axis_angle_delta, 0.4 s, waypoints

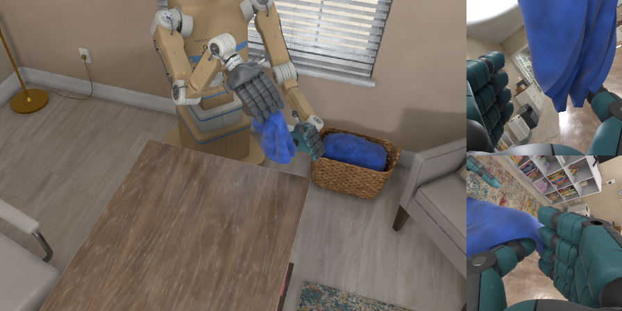R 775 -134 1153, 82 24 -53, 58 -28 77, 0, tips 0 -24 177, 43 2 183, 14 2 183, -14 2 183, -43 2 183. L 815 -23 936, 59 -73 34, -50 -66 -55, 105, tips 0 67 180, 43 -64 184, 14 -64 184, -14 -64 184, -43 -64 184. Camera 1728 -751 2145, -61 31 -73, 45 89 0

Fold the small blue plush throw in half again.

right position: 0.0 0.0 0.0; rotation: 0.47 0.60 -0.64 0.1; gripper: 0.0; thumb: 0.0 1.7 -0.6; index: 0.0 -0.9 -0.4; middle: 0.0 -0.9 -0.4; ring: 0.0 -0.9 -0.4; little: 0.0 -0.8 -0.4
left position: -0.3 -0.3 -0.3; gripper: 7.7; thumb: 0.0 -1.5 0.0; index: 0.0 1.6 0.0; middle: 0.0 1.6 0.0; ring: 0.0 1.6 0.0; little: 0.0 1.6 0.0
